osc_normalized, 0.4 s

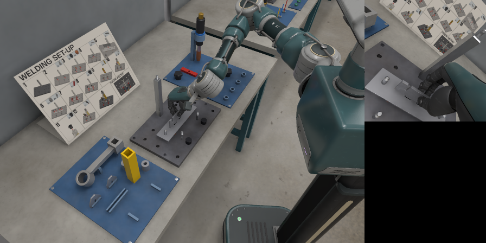R 454 -252 73, 5 -3 -100, 88 -48 5, 0, tips 15 38 124, 24 53 125, 6 53 126, -10 42 56, -22 42 51. Base. Camera 399 471 860, 3 -65 -76, -100 -6 1

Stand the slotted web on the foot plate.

[0.000, -0.005, -0.038, 0.000, 0.000, 0.000, 1.00, 0.000, 0.000, 0.000, 0.000, 0.000, 0.000, 0.000, 0.000, 0.000, 0.000, 0.000, 0.000, 0.000, 0.000, 0.000, 0.000, 0.000, 0.000]
